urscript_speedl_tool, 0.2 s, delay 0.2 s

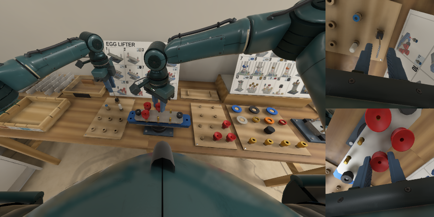R -15 338 308, 0 100 1, -74 0 67, 29. L -262 349 449, 0 100 0, 7 0 100, 29. Base. Head 0 49. Camera 455, 0 75 66, 100 0 0

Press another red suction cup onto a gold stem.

speedl(in_tool([0.003, 0.003, 0.023, 0.00, 0.00, 0.00]), a=5) # right
rq_move(216) # right
speedl(in_tool([0.000, 0.000, 0.000, 0.00, 0.00, 0.00]), a=5) # left
rq_move(189) # left
set_base([0.000, 0.000, 0.00])
set_head([0.00, 0.00])
